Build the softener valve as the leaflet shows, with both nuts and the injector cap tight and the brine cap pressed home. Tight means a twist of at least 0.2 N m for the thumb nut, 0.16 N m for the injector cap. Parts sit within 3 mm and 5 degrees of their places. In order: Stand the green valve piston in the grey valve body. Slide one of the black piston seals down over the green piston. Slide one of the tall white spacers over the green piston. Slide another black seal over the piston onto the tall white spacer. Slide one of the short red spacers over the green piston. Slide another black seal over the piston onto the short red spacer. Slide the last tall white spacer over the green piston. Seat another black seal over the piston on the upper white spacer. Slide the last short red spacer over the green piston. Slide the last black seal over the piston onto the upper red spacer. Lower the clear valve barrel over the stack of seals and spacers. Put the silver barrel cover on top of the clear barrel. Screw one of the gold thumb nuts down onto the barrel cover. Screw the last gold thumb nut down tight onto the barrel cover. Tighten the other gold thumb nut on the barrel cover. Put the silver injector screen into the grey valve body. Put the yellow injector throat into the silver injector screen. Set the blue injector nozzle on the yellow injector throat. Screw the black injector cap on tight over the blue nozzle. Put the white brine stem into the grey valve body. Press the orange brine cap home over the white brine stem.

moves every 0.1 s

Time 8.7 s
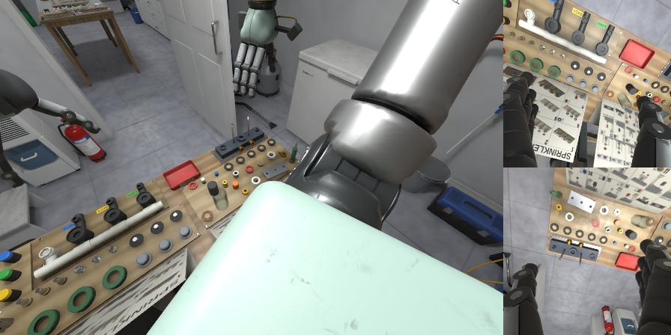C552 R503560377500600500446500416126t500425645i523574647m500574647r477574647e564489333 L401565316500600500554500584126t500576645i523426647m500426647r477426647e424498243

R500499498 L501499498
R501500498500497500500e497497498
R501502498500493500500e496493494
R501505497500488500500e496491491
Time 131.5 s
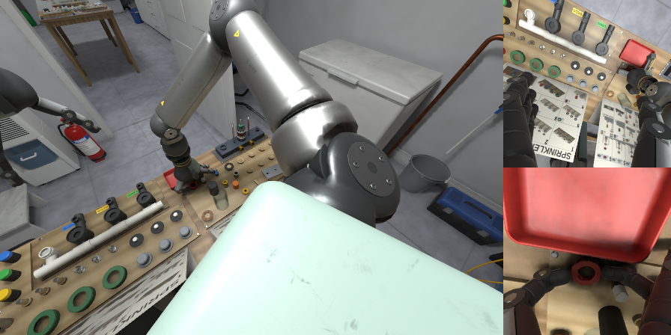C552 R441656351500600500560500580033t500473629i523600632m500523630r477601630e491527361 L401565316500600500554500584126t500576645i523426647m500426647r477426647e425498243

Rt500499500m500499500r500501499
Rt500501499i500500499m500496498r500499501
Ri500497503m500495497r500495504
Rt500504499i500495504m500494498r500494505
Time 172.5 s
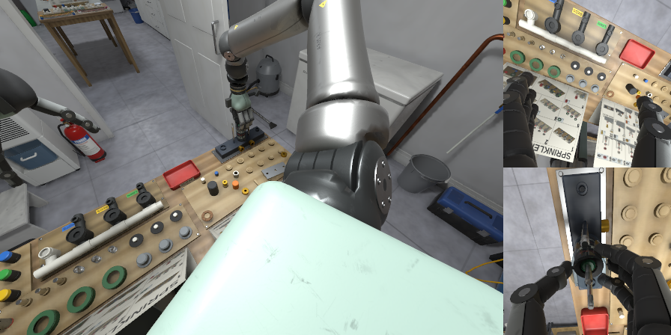C552 R486626412501600498561498421039t500474645i523519646m500531648r477520646e534518365 L401565316500600500554500584126t500576645i523426647m500426647r477426647e424498243

R500504499t500495499i500506500m500505499r500506500
R500504498t500494500i500509500m500503499r500508500
R500503498t500495500i500508501m500502499
R500503498i500506501m500499500r500505501
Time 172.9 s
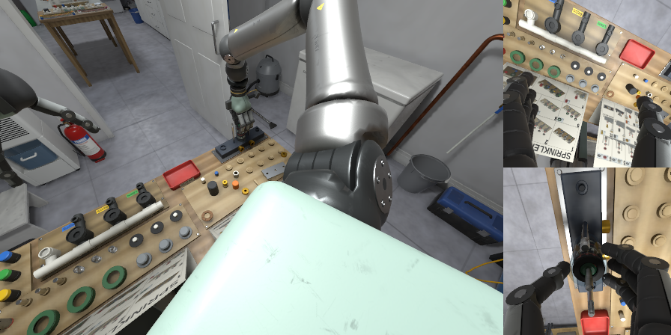C552 R486629412501600498561498421047t500469645i523527646m500534647r477528646e534519366 L401565316500600500554500584126t500576645i523426647m500426647r477426647e424498243

R500502498m500497500
hold
Rm500496499
hold
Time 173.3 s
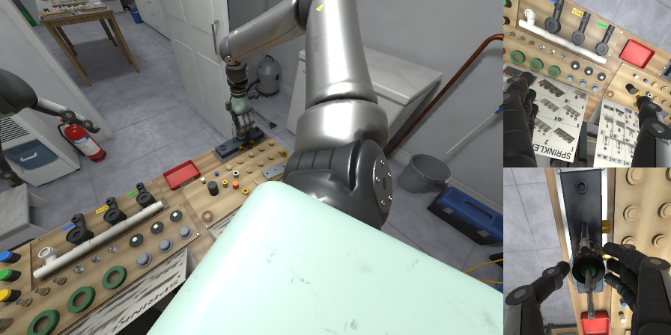C552 R486630412501600498561498421046t500468645i523529647m500532647r477530647e533519366 L401565316500600500554500584126t500576645i523426647m500426647r477426647e424498243

Rt500498500i500503500m500499499r500502500
Rt500494500i500506500m500504500r500506500
Rt500491500i500508500m500507500r500507500
Rt500493500
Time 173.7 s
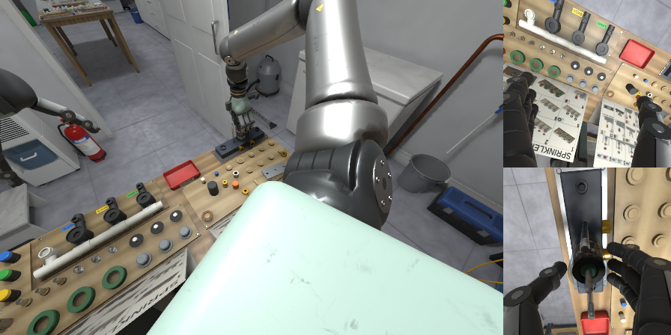C552 R486630412501600498561498421055t500463645i523534647m500535646r477535647e533519366 L401565316500600500554500584126t500576645i523426647m500426647r477426647e424498243

Rt500497500m500503500
hold
R501497499
R501490499
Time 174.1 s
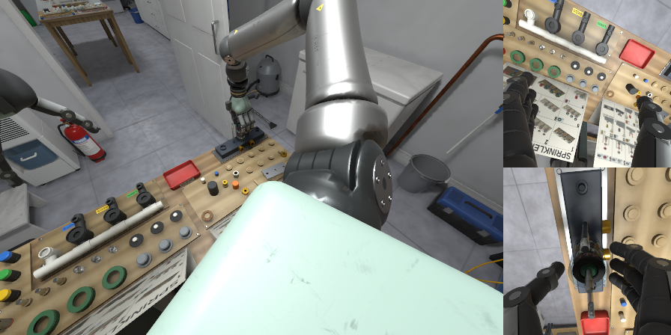C552 R486629412501600498561498421058t500461645i523537647m500537646r477536647e533519366 L401565316500600500554500584126t500576645i523426647m500426647r477426647e424498243

R501481498
R501472497501500500500
R501468497
R501474498501500500500
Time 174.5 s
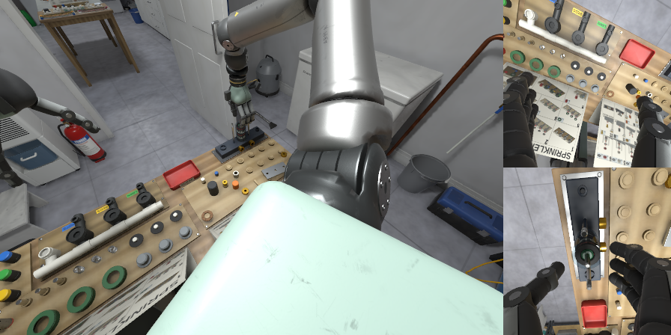C552 R486617412500600499561499421058t500461645i523537647m500537646r477536647e536514364 L401565316500600500554500584126t500576645i523426647m500426647r477426647e424498243

R501483498
R501491498500500500500
hold
hold
hold
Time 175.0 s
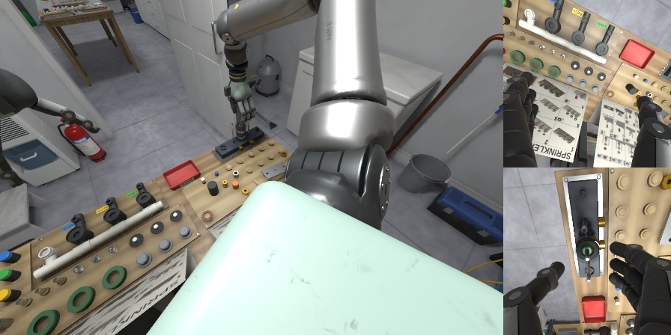C552 R486614412500600499561500421058t500461645i523537647m500537646r477536647e537512362 L401565316500600500554500584126t500576645i523426647m500426647r477426647e424498243

R508498490
R515498480
R522498472
R526500466500501500500
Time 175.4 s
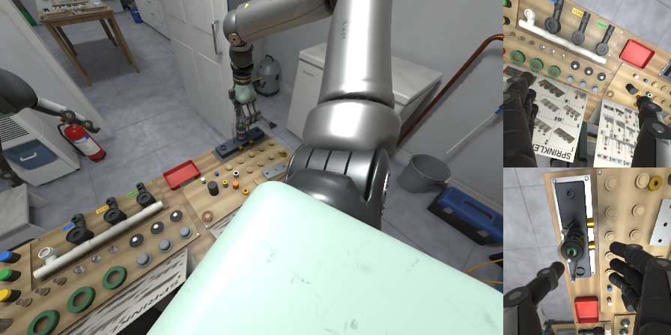C552 R492614405500600500562500421058t500461645i523537647m500537646r477536647e547512360 L401565316500600500554500584126t500576645i523426647m500426647r477426647e425498243

R527506465500502500500
R526511466499503500500
R524517467498504500500
R523520467498505499500
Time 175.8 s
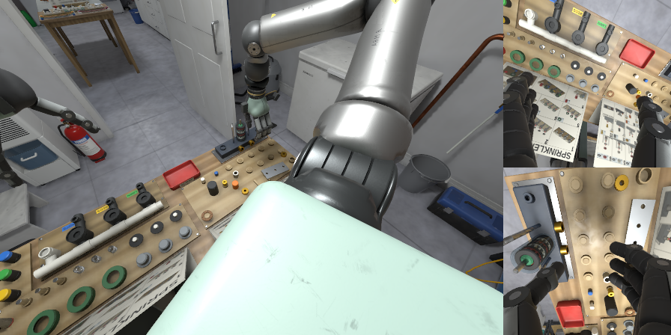C552 R502619390499600499558500419058t500461645i523537647m500537646r477536647e563518357 L401565316500600500554500584126t500576645i523426647m500426647r477426647e424498243

R524521466498505499500
R525520467498504500500
R524520468498504500500
R523523470498505500500
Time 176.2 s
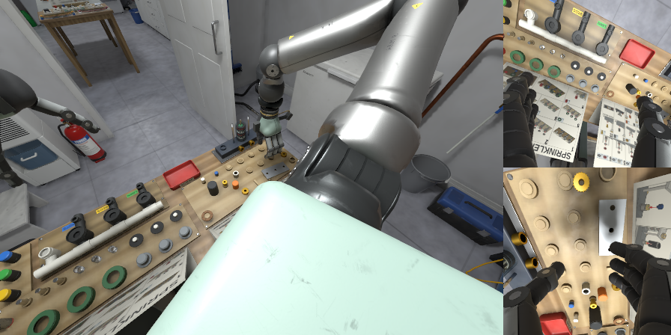C552 R513629377499600496552497415058t500461645i523537647m500537646r477536647e571518352 L401565316500600500554500584126t500576645i523426647m500426647r477426647e424498243

R519529475498504500500
R513533482
R507529488
R503519493
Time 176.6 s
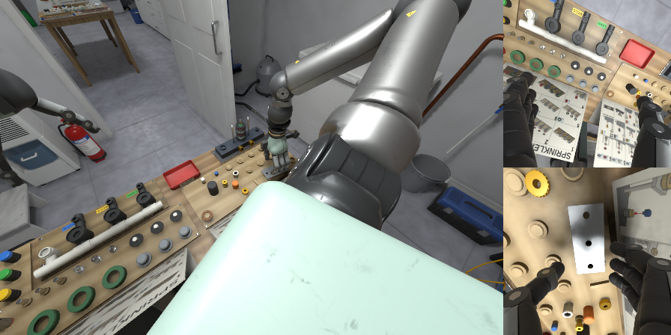C552 R519642369499600494549495413058t500461645i523537647m500537646r477536647e572521353 L401565316500600500554500584126t500576645i523426647m500426647r477426647e424498243

R501509496
R501502498
hold
hold
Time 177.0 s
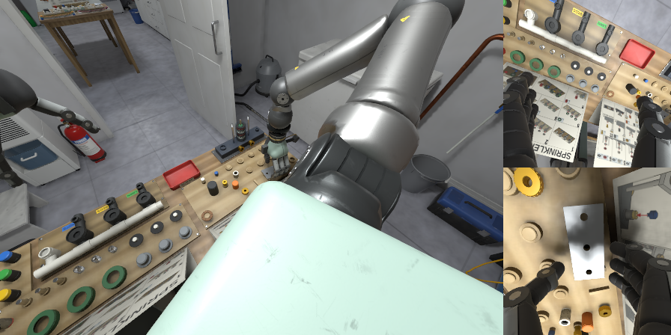C552 R519645368499600494549495413058t500461645i523537647m500537646r477536647e572523354 L401565316500600500554500584126t500576645i523426647m500426647r477426647e424498243

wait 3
R500499499
hold
hold
R500501499
R500504498
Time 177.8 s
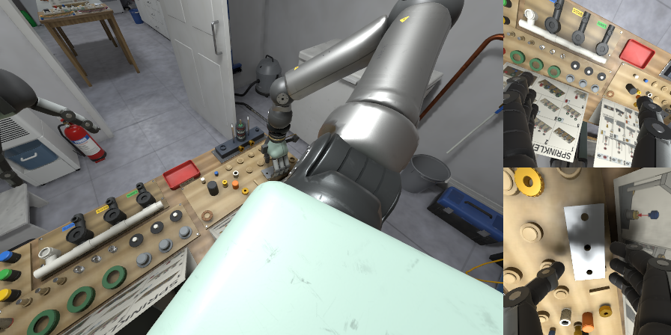C552 R519645368499600494549495413058t500461645i523537647m500537646r477536647e572523354 L401565316500600500554500584126t500576645i523426647m500426647r477426647e424498243

R500507498
R501508498
R501508498
R501507499
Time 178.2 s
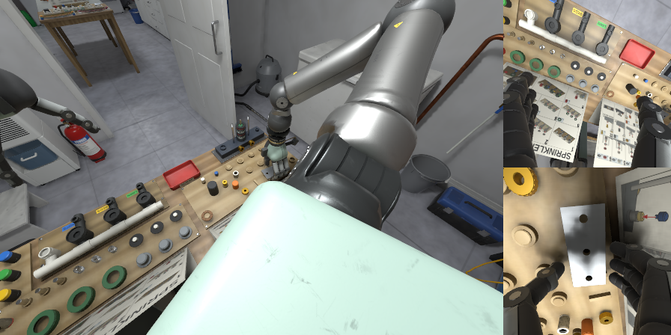C552 R519649368499600494549495413058t500461645i523537647m500537646r477536647e572526355 L401565316500600500554500584126t500576645i523426647m500426647r477426647e424498243

R500505499
R500503498
hold
hold
